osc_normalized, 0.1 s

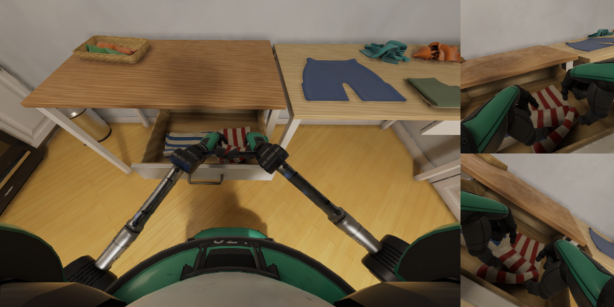R 455 -66 779, 18 16 -97, 98 1 18, 28, tips 15 17 125, 15 76 125, 6 44 74, -10 40 66, -21 39 59. L 462 18 779, 17 -49 -85, -98 0 -19, 27, tips 15 -17 125, 15 -76 125, 6 -43 74, -10 -41 66, -21 -39 60. Base. Head 0 52. Camera 121 0 1295, 53 0 -85, 0 -100 0

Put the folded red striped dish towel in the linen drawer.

[-0.010, 0.002, 0.053, 0.007, -0.024, 0.000, 0.42, 0.000, 0.000, 0.000, 0.000, 0.000, 0.000, 0.000, 0.000, 0.000, 0.000, 0.000, 0.000, 0.000, 0.000, 0.000, -0.007, 0.009, 0.049, 0.006, -0.016, -0.003, 0.44, 0.000, 0.000, 0.000, 0.000, 0.000, 0.000, 0.000, 0.000, 0.000, 0.000, 0.000, 0.000, 0.000, 0.000, 0.000, 0.000, 0.000, 0.000, 0.000, 0.000]
